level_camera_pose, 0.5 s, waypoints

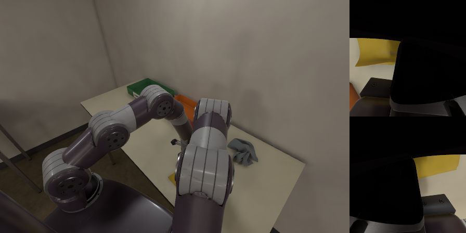R 115 745 434, 0 100 0, 76 0 64, 3. L 48 745 514, 0 100 0, -77 0 -64, 3. Base. Camera 760, -2 62 78, 100 3 0
R529686358500600500576500564003 L512686378500600500423500436003 B500500500

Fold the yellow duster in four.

R529680358500600500576500564006 L512680378500600500423500436000
